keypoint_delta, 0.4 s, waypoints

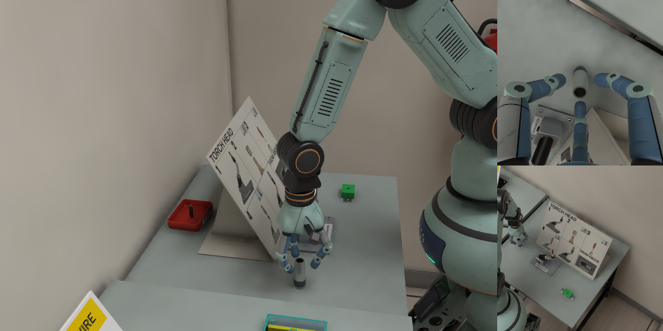R 84 652 852, 1 100 0, -95 1 30, 45, tips 0 -30 146, 27 15 146, -26 15 146. Base. Camera 722, -2 44 90, 100 4 0

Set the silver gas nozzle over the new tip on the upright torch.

R502534500503501498494501501t500500500i500501500m500500500 B500500500
